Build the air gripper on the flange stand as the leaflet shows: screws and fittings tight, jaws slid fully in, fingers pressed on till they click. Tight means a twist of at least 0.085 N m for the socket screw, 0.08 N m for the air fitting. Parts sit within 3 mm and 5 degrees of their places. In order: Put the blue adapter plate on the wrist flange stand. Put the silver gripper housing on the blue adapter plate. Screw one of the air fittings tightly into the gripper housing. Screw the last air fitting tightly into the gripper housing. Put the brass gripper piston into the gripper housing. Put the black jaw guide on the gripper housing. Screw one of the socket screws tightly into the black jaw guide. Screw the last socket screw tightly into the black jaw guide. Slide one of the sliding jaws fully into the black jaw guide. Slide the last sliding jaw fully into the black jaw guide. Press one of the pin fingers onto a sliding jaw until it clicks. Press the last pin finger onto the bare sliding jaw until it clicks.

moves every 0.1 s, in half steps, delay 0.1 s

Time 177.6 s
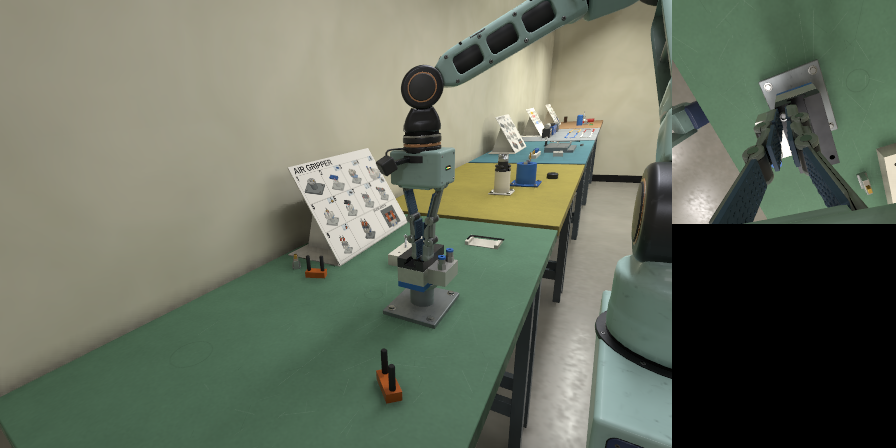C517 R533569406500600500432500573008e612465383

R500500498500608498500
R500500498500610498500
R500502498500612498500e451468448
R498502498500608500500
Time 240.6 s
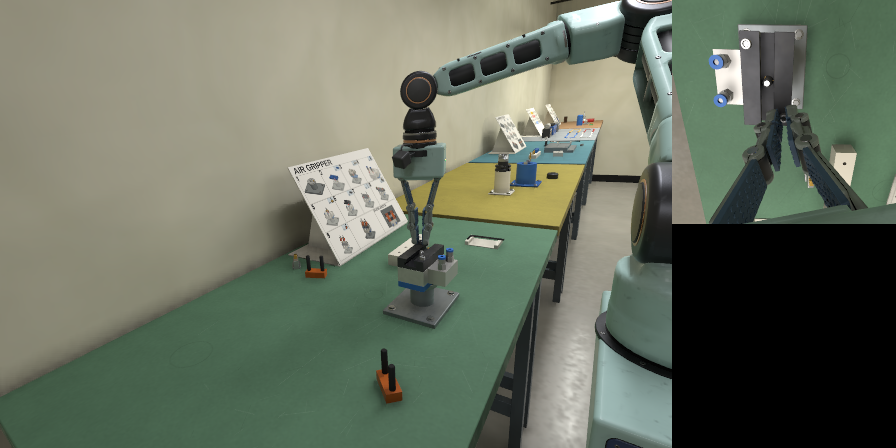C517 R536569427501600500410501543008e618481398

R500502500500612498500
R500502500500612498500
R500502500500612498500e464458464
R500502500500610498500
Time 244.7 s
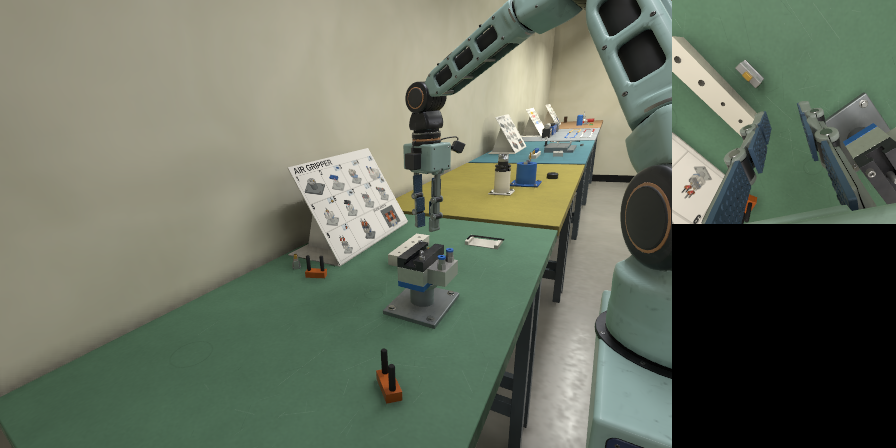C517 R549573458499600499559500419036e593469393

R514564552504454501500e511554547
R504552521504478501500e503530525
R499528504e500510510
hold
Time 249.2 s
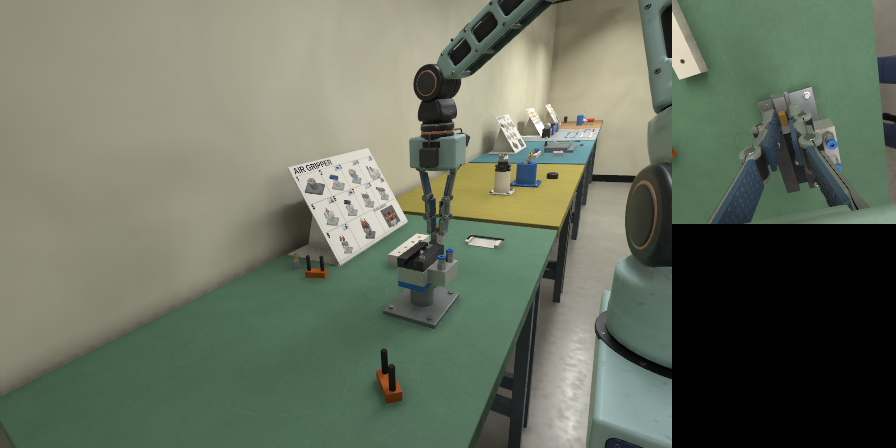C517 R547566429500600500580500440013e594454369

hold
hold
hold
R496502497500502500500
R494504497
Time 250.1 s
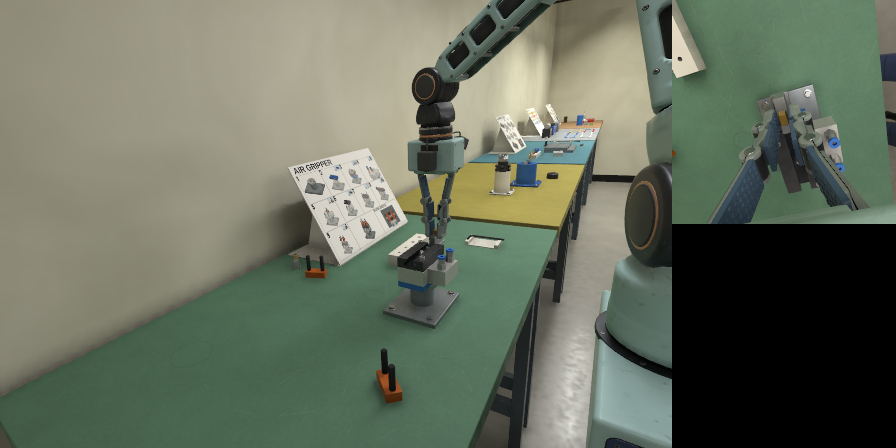C517 R546567429499600500580501440013e593454370

R499500496
hold
hold
R500500500
R500502500
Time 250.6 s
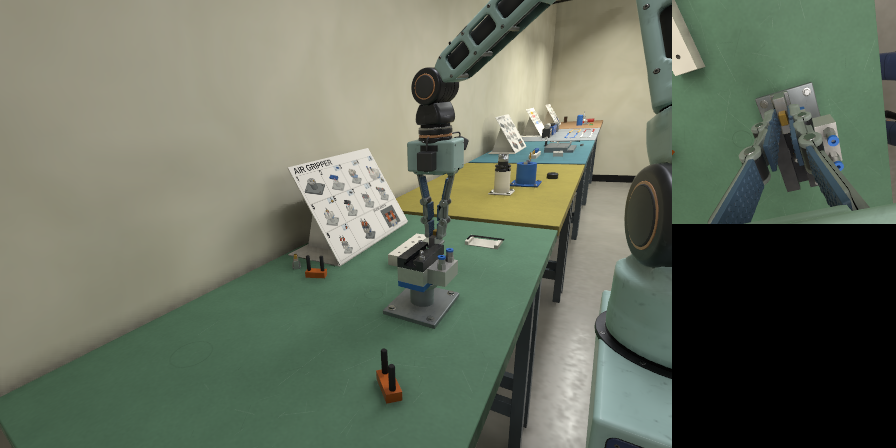C517 R546567428499600500580501440013e593454369

R498504502
R496500499
hold
R497500495
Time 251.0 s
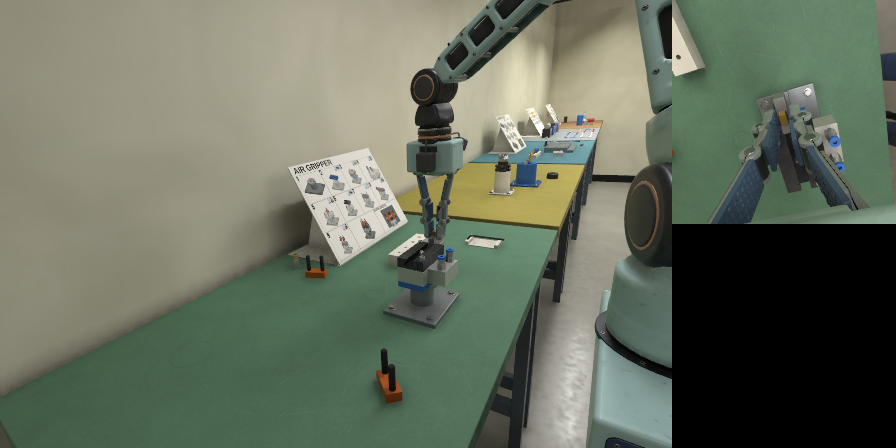C517 R545568428500600500580500440013e593454370

R497500495
hold
hold
R500498500
R502498502
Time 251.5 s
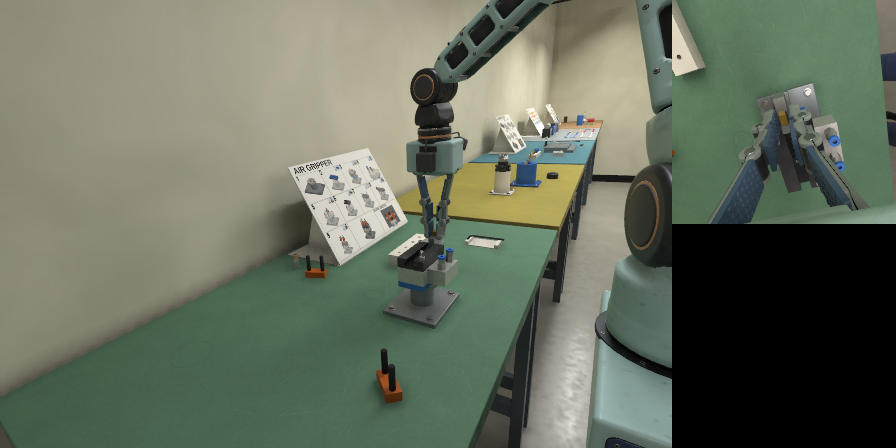C517 R545568428500600501580501440013e593454369

R505496505
R507496507
R505496505
R502498502
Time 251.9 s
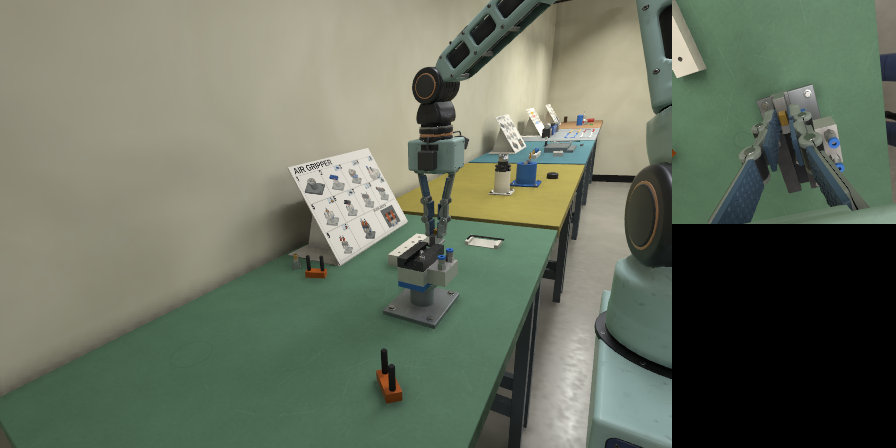C517 R546567429499600500580501440013e593454370

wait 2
R498500500
hold
R498500498
hold
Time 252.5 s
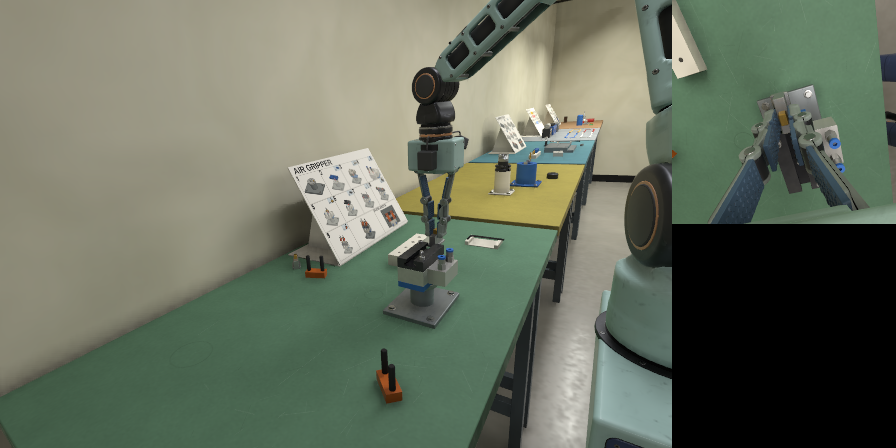C517 R546567429499600500580501440013e593454370

R496498497
R496498497
R496500497500498500500
R500502498
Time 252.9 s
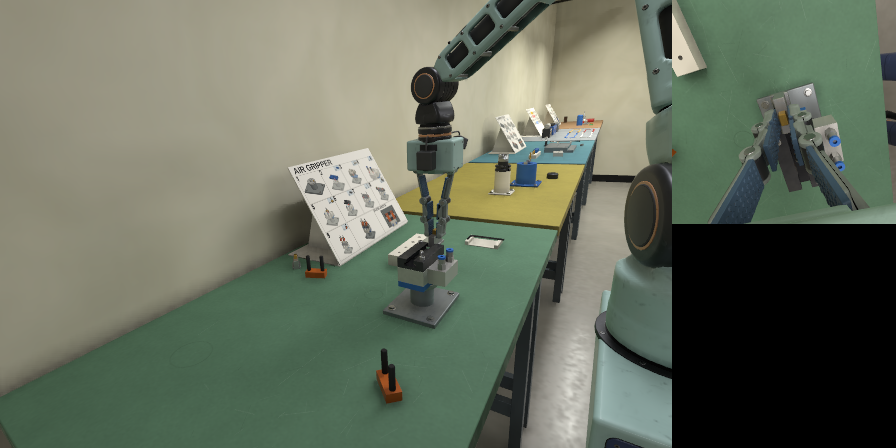C517 R546567428499600500580501440013e593454369

R500502498
R500502498
R498502498
hold
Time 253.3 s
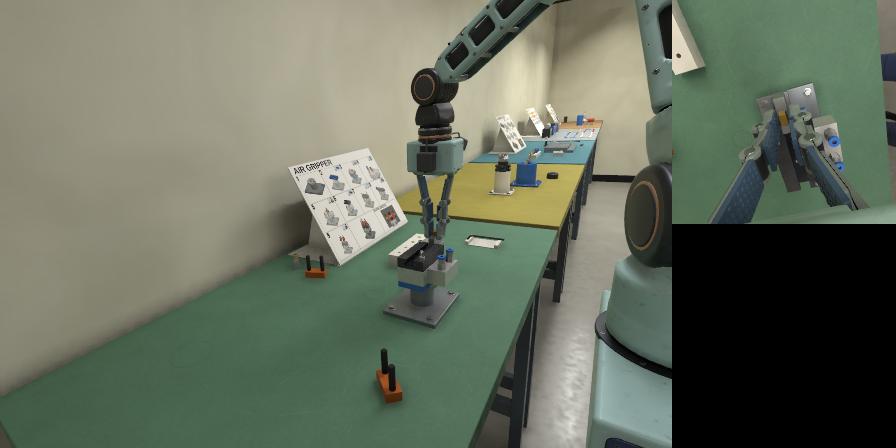C517 R546568428499600500580501440013e593454370

R499500496
R497500495
R495500495
hold
hold
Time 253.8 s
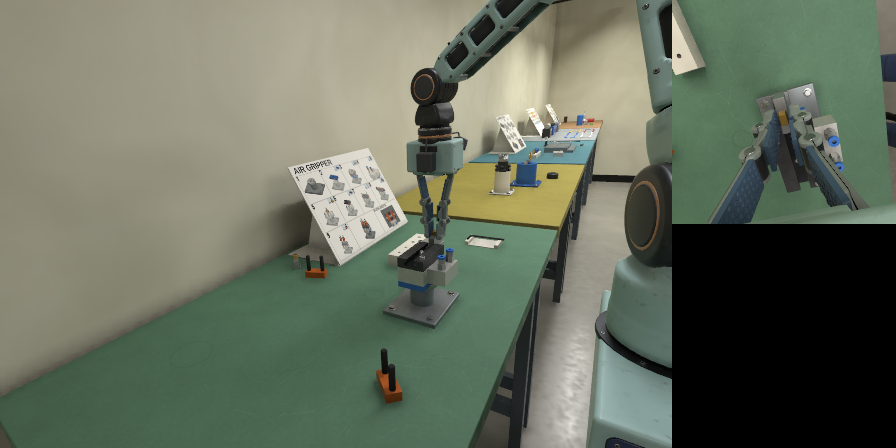C517 R545568428500600501580501440013e593454369

R498500498
R502500500
R505500505
R506498509
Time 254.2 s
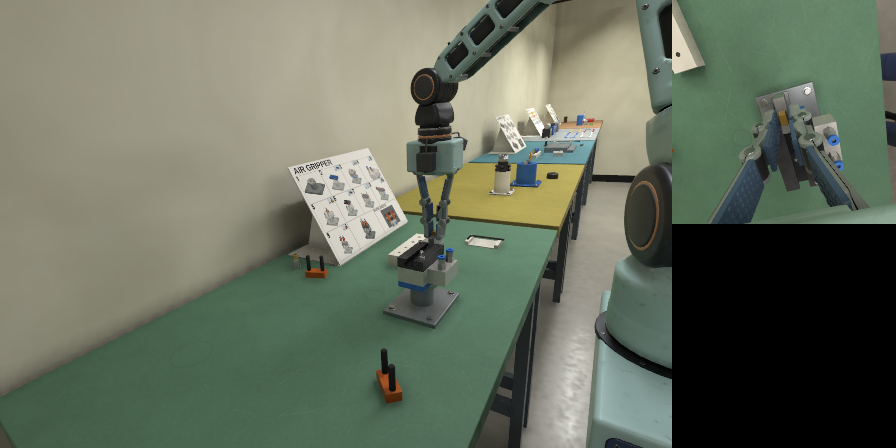C517 R546568428499600500580501440013e593454369

hold
hold
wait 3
R500498498
R498498498
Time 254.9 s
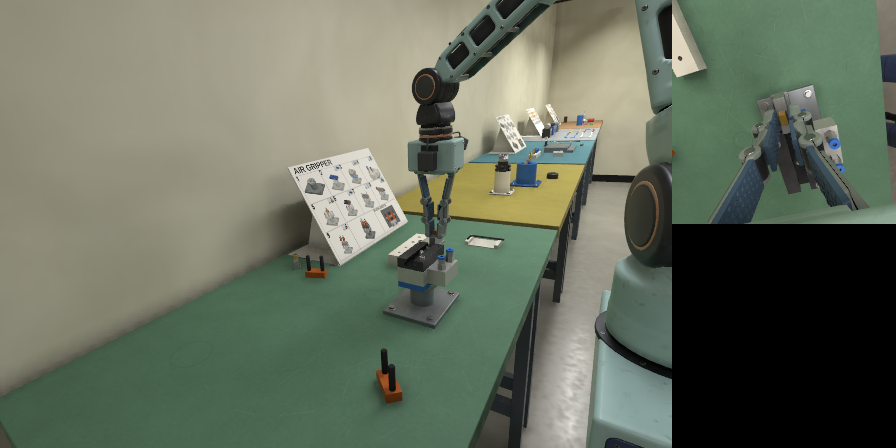C517 R546567429499600500580501440013e593454370

R497500495
R497500495
hold
R498500498
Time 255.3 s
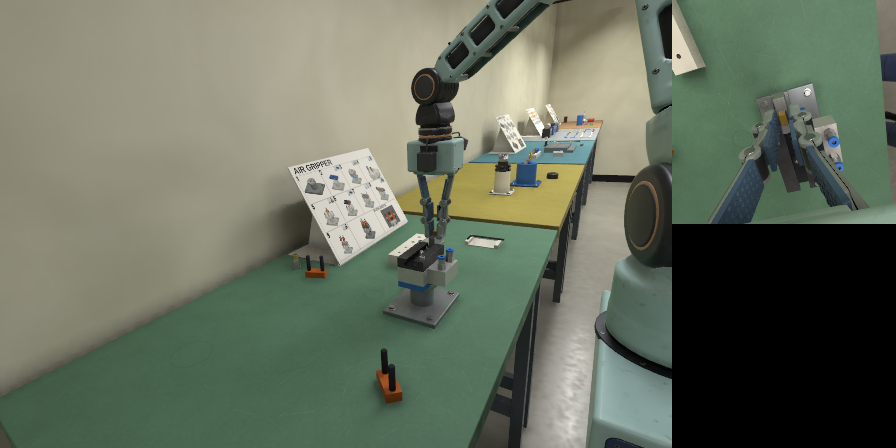C517 R546567428499600500580501440013e593454369

hold
R498502498
hold
R498504498e507504505
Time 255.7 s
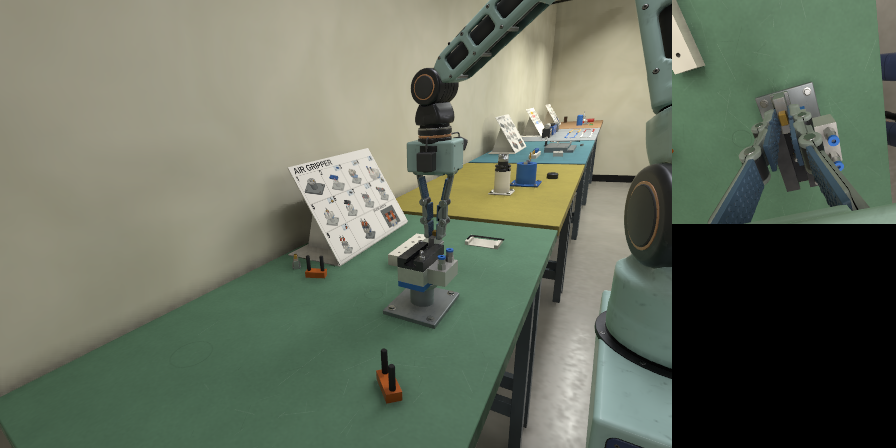C517 R545567428499600500580501440013e593454369

R496502497e505502505
R497502495
R497500495
hold
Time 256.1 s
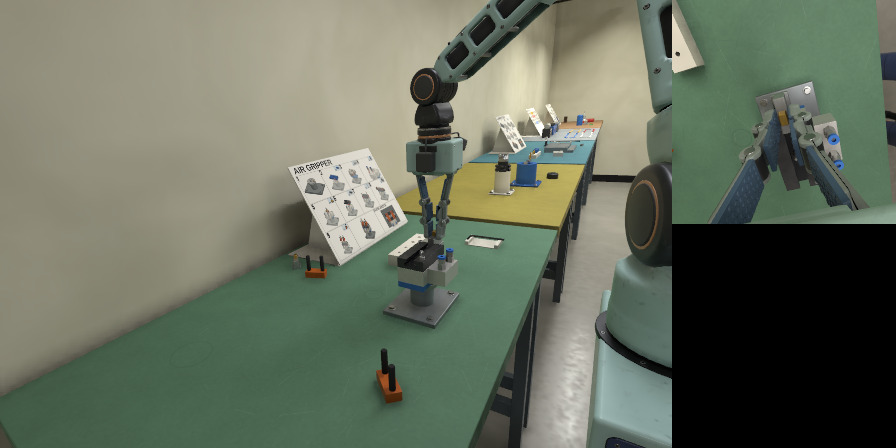C517 R545567427499600500580501440013e593454370

hold
R495500495
R491500492
R492498490
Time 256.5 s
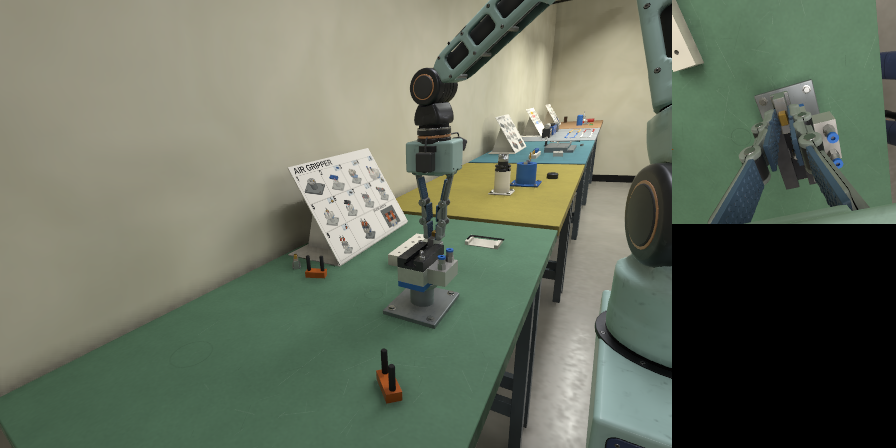C517 R545568427499600500580501440013e593454369

R494498491500502500500
R495498495
hold
hold
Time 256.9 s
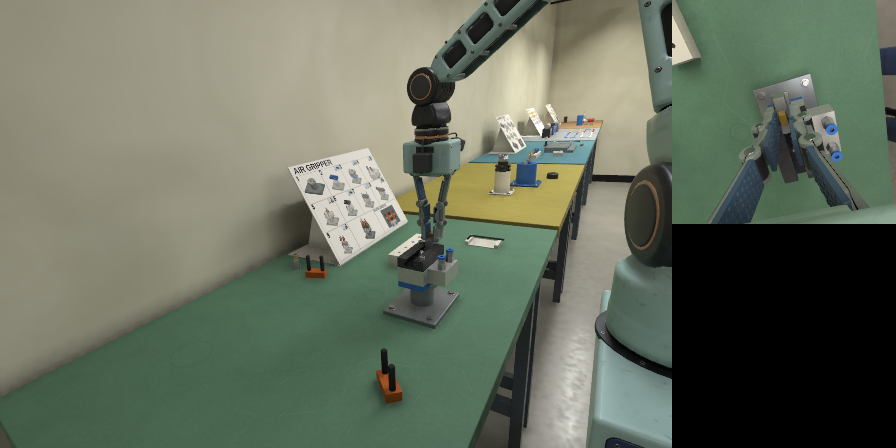C517 R543567425500600500580500440013e592453368

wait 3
R500498502
hold
hold
R492498490
R484498478
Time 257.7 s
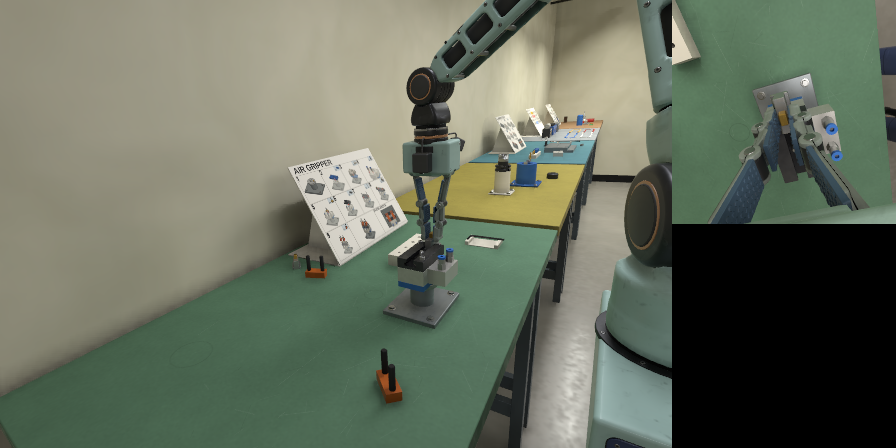C517 R543567425500600500580500440013e592453368

R479496473
R478494475
R487494485
R495494495500498502500
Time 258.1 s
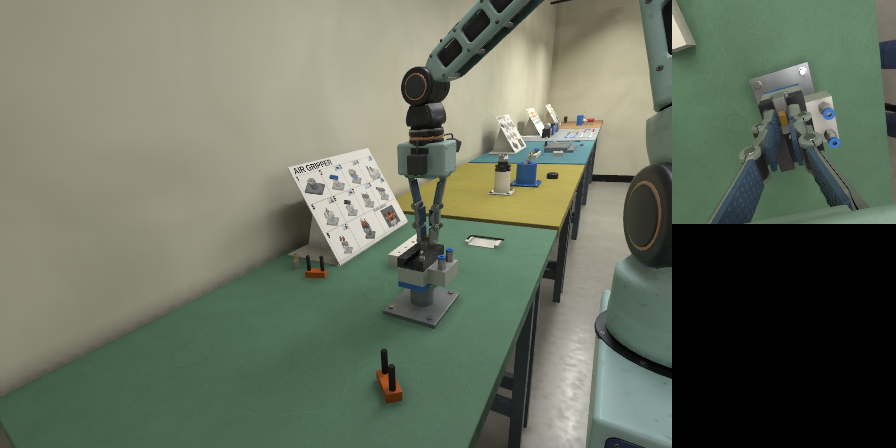C517 R539567420500600500580500440013e590452366

hold
R498494500
hold
hold
R498496500500500502515
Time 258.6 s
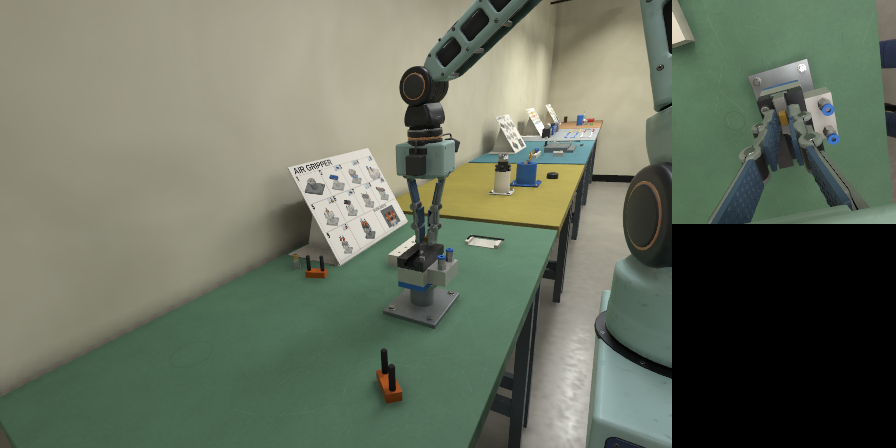C517 R539567419500600500580500440013e590452365

R498496500500500502511
hold
R502500500
hold
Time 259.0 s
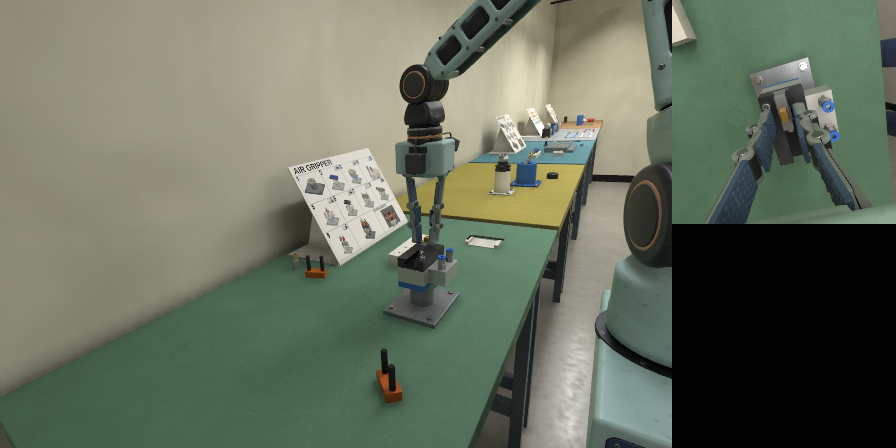C517 R538567419499600501580501440024e590452365

hold
hold
R500482500
R493466503
R466464508502494500500
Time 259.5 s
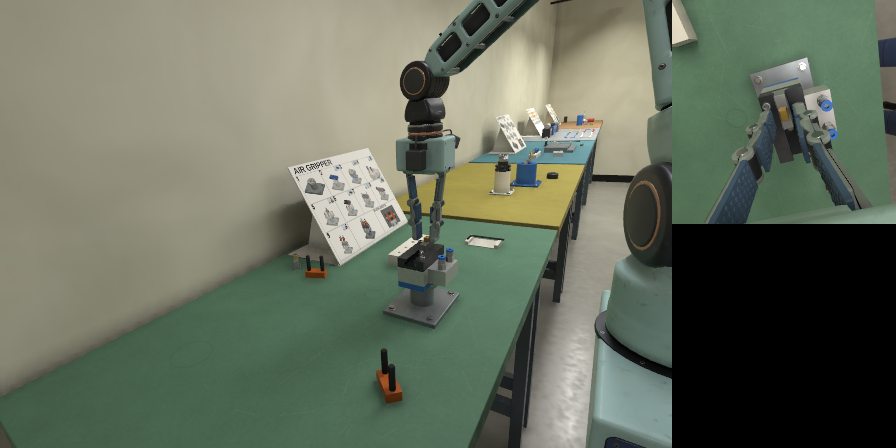C517 R539565419499600500580501440024e590451364

R435474518504486499512e492512531
R409486529508480500500e482526560
R390496540510476500500e467534573
R389502547512474500500e454540577
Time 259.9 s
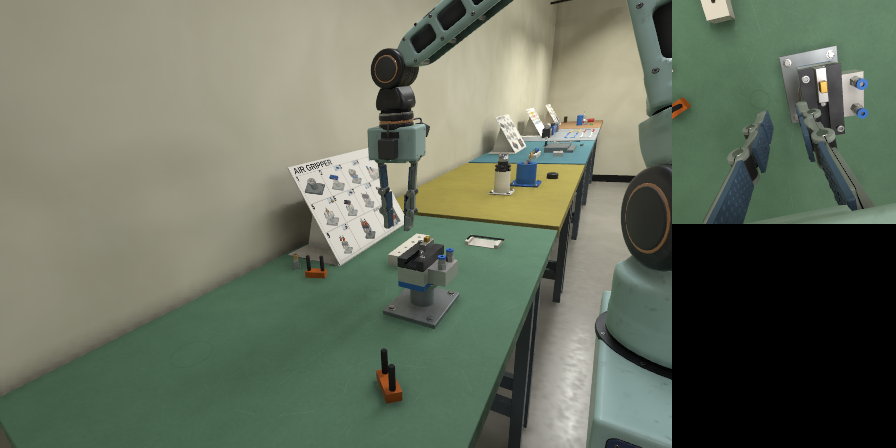C517 R526559423499600504585503448031e587454370

R392508554512472500500e445544571
R399514560514472501500e440550566
R399520566515472499500e435556561
R405524571515474499500e430562554
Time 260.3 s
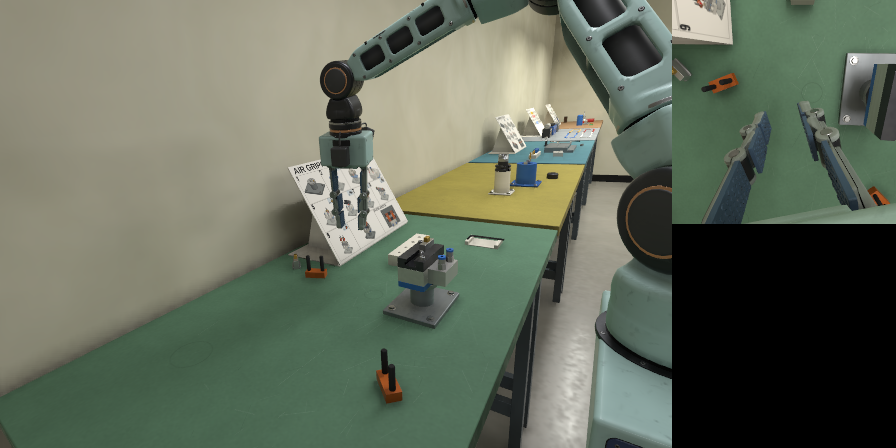C517 R500561437498599513595505470036e575464387

R404526575515472499500e428568547
R411532578515472499500e427572541
R416536585515472497500e424578536
R423544589515472497500e427584529
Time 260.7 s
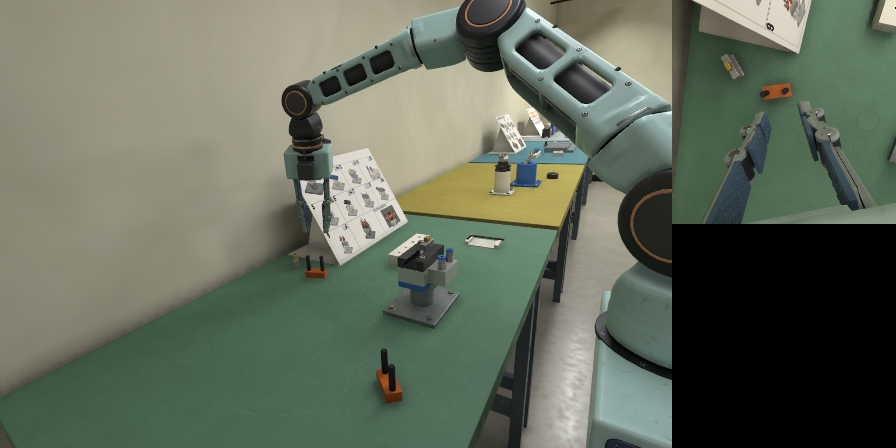C517 R480568453498598521599504490036e558480398

R432552589515474497500e429590521
R443562581515478497500e436592514
R456568569513482498500
R474564548508488500500
